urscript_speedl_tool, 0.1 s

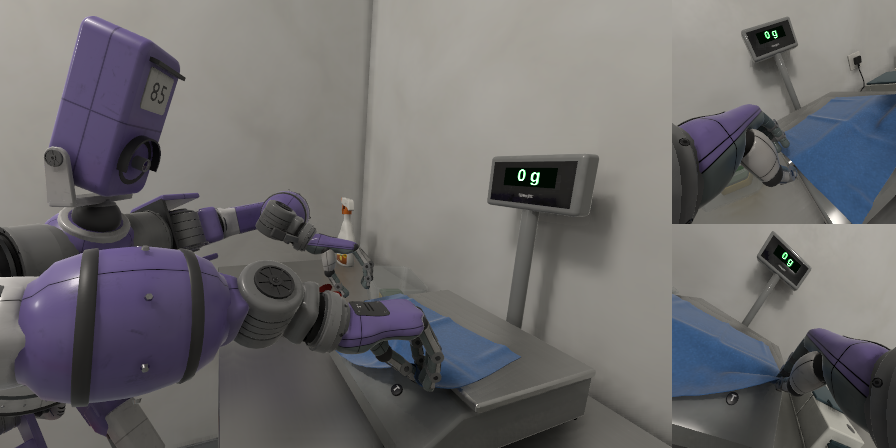R 114 249 357, 52 84 12, 82 -53 18, 0, tips 14 41 125, 18 51 126, 3 48 125, -12 47 122. L 50 242 616, 41 89 -19, -91 39 -13, 31, tips 15 -24 124, 21 -70 125, 4 -70 125, -12 -70 122. Camera 1290, 1 17 98, 100 -4 0

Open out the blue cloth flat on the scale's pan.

speedl(in_tool([0.000, 0.000, 0.000, 0.00, 0.00, 0.00]), a=5) # right
rq_move(255) # right
set_thumb([0.000, 0.000, 0.000]) # right
set_index([0.000, 0.000, 0.000]) # right
set_middle([0.000, 0.000, 0.000]) # right
set_ring([0.000, 0.000, 0.000]) # right
speedl(in_tool([-0.041, -0.004, -0.058, -0.53, -0.38, 0.07]), a=5) # left
rq_move(174) # left
set_thumb([0.000, 0.000, 0.000]) # left
set_index([0.000, 0.000, 0.000]) # left
set_middle([0.000, 0.011, 0.000]) # left
set_ring([0.000, 0.000, 0.000]) # left
